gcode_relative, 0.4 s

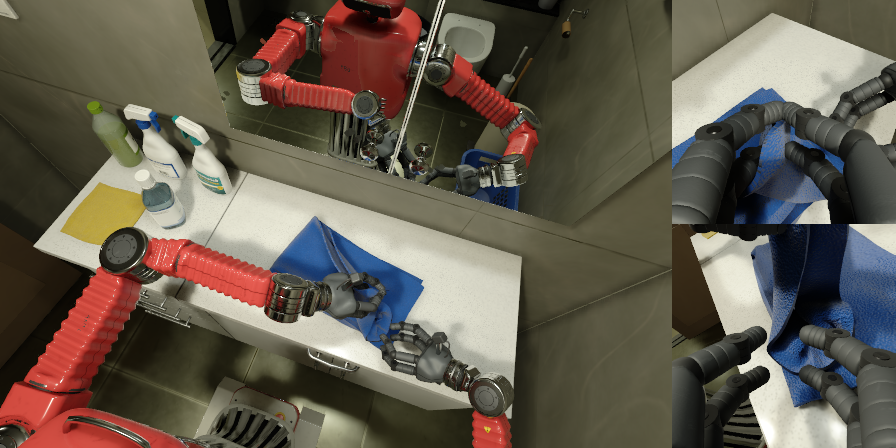R 467 -317 80, 27 84 -46, 84 -45 -32, 24, tips 18 -20 147, 18 20 147, -18 20 147, -18 -20 147. L 531 -249 162, 46 -69 -56, -83 -56 0, 0, tips 18 4 147, 18 -6 148, -18 -9 148, -18 7 148. Camera 257 -206 922, 48 11 -87, 32 -95 5

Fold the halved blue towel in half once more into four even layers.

T1 G91 G1 X-7.6 Y2.9 Z1.4 A3.3 B-2.4 C10.2 S35.9
T1 M100 (thumb) 0.0 -3.6 0.0
T1 M100 (index) 0.0 3.3 0.0
T1 M100 (middle) 0.0 3.4 0.0
T1 M100 (ring) 0.0 -3.4 0.0
